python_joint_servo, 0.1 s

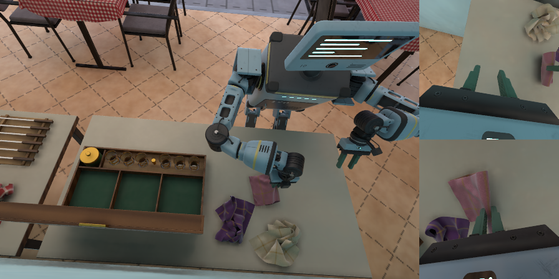R joints 108 23 -77 98 78 -99 -115, 510 -76 84, 4 0 -100, -12 99 -1, 11. L joints 130 51 -83 136 79 -93 84, 444 188 200, 45 0 -89, 0 -100 0, 40. Torso joints 370. Base. Camera 847 -414 1022, -50 3 -86, -5 100 6
right.servo_j([1.884, 0.404, -1.335, 1.708, 1.363, -1.736, -1.999])
right.gripper.move(0.011)
left.servo_j([2.273, 0.882, -1.449, 2.366, 1.373, -1.630, 1.470])
left.gripper.move(0.040)
torso.move(0.370)
base.move(0.000, 0.000, 0.000)

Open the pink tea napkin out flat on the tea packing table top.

right.servo_j([1.888, 0.407, -1.332, 1.710, 1.369, -1.742, -1.999])
right.gripper.move(0.006)
